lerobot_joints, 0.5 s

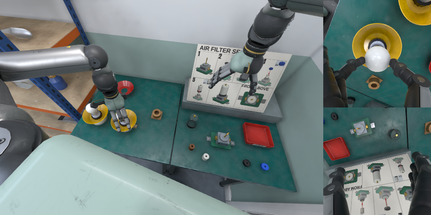R joints 117 19 -107 88 -83 26 68, 557 -89 1112, 0 0 -100, 0 100 0, 126, tips 0 -75 145, 23 74 147, 0 74 147, -23 74 147. L joints 79 75 -89 128 -85 -8 5, 374 351 926, 0 0 -100, 74 67 0, 45, tips 0 33 144, 23 -94 136, 0 -30 146, -23 -94 136. Torso joints 775. Base. Camera 122 29 1491, 53 21 -82, 37 -93 0
{"right_j1.pos": 116.9, "right_j2.pos": 18.6, "right_j3.pos": -107.0, "right_j4.pos": 88.5, "right_j5.pos": -83.0, "right_j6.pos": 25.5, "right_j7.pos": 67.7, "right_grip.pos": 100, "right_thumb_x.pos": 0.0, "right_thumb_y.pos": -75.3, "right_thumb_z.pos": 145.1, "right_index_x.pos": 23.0, "right_index_y.pos": 73.7, "right_index_z.pos": 146.7, "right_middle_x.pos": 0.0, "right_middle_y.pos": 73.7, "right_middle_z.pos": 146.7, "right_ring_x.pos": -23.0, "right_ring_y.pos": 73.7, "right_ring_z.pos": 146.7, "left_j1.pos": 79.2, "left_j2.pos": 74.8, "left_j3.pos": -88.5, "left_j4.pos": 128.2, "left_j5.pos": -84.7, "left_j6.pos": -7.8, "left_j7.pos": 5.3, "left_grip.pos": 36, "left_thumb_x.pos": 0.0, "left_thumb_y.pos": 32.9, "left_thumb_z.pos": 144.5, "left_index_x.pos": 23.0, "left_index_y.pos": -94.3, "left_index_z.pos": 136.0, "left_middle_x.pos": 0.0, "left_middle_y.pos": -30.1, "left_middle_z.pos": 146.3, "left_ring_x.pos": -23.0, "left_ring_y.pos": -94.1, "left_ring_z.pos": 136.3, "t1.pos": 775.2, "forward.pos": 0.0, "left.pos": 0.0, "turn_left.pos": 0.0}

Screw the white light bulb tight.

{"right_j1.pos": 116.9, "right_j2.pos": 18.7, "right_j3.pos": -106.9, "right_j4.pos": 88.6, "right_j5.pos": -83.0, "right_j6.pos": 25.5, "right_j7.pos": 67.7, "right_grip.pos": 100, "right_thumb_x.pos": 0.0, "right_thumb_y.pos": -75.3, "right_thumb_z.pos": 145.1, "right_index_x.pos": 23.0, "right_index_y.pos": 73.6, "right_index_z.pos": 146.8, "right_middle_x.pos": 0.0, "right_middle_y.pos": 73.6, "right_middle_z.pos": 146.8, "right_ring_x.pos": -23.0, "right_ring_y.pos": 73.6, "right_ring_z.pos": 146.8, "left_j1.pos": 80.5, "left_j2.pos": 74.9, "left_j3.pos": -89.4, "left_j4.pos": 128.6, "left_j5.pos": -84.8, "left_j6.pos": -7.4, "left_j7.pos": 5.6, "left_grip.pos": 21, "left_thumb_x.pos": 0.0, "left_thumb_y.pos": 28.9, "left_thumb_z.pos": 143.5, "left_index_x.pos": 23.0, "left_index_y.pos": -93.3, "left_index_z.pos": 135.7, "left_middle_x.pos": 0.0, "left_middle_y.pos": -23.4, "left_middle_z.pos": 145.1, "left_ring_x.pos": -23.0, "left_ring_y.pos": -96.1, "left_ring_z.pos": 135.3, "t1.pos": 775.5, "forward.pos": 0.1, "left.pos": 0.0, "turn_left.pos": 0.0}
